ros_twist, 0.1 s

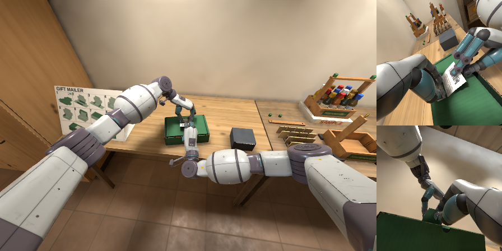R 751 -57 895, 96 3 -26, 26 -22 94, 0, tips 21 44 153, 25 62 154, 8 56 78. L 824 -57 877, 0 -1 -100, 0 100 -1, 24, tips 21 -36 153, 30 -80 155, 6 -80 154. Base. Head -6 45. Camera 190 -8 1455, 70 -7 -71, -10 -99 0

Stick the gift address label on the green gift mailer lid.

right_twist: {linear: {x: 0.000, y: 0.000, z: 0.000}, angular: {x: 0.00, y: 0.00, z: 0.00}}
right_gripper: {position: 0.000}
right_thumb: {thumb_x: 0.005, thumb_y: -0.017, thumb_z: 0.002}
right_index: {index_x: 0.000, index_y: 0.000, index_z: 0.000}
right_middle: {middle_x: 0.000, middle_y: 0.000, middle_z: 0.000}
left_twist: {linear: {x: 0.000, y: 0.000, z: 0.000}, angular: {x: 0.00, y: 0.00, z: 0.00}}
left_gripper: {position: 0.025}
left_thumb: {thumb_x: 0.000, thumb_y: 0.000, thumb_z: 0.000}
left_index: {index_x: 0.000, index_y: 0.000, index_z: 0.000}
left_middle: {middle_x: 0.000, middle_y: 0.000, middle_z: 0.000}
cmd_vel: {linear: {x: 0.000, y: 0.000}, angular: {z: 0.00}}
head: {pan: 0.00, tilt: 0.00}
